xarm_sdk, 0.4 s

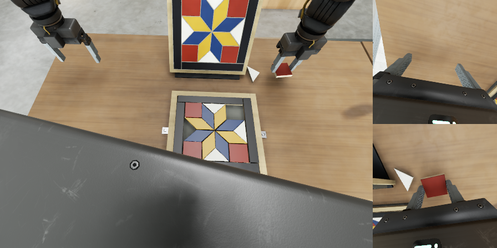R 590 -208 55, 0 0 -100, 34 -94 0, 54. L 435 462 86, 0 0 -100, 20 -98 0, 110. Base. Head 14 66. Camera 108 15 504, 39 10 -91, 24 -97 0
right.set_servo_cartesian([589.8, -208.1, 54.9, 179.9, -0.1, 19.8])
right.set_gripper_position(418)
left.set_servo_cartesian([435.1, 462.0, 85.9, 179.9, 0.0, 11.3])
left.set_gripper_position(849)
base.move(0.0, 0.0, 0.0)
head.move(14.1, 66.0)

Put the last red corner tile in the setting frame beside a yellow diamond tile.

right.set_servo_cartesian([523.0, -203.7, 62.8, 179.9, 0.2, 17.8])
right.set_gripper_position(390)
left.set_servo_cartesian([434.8, 461.8, 86.1, 180.0, 0.0, 11.3])
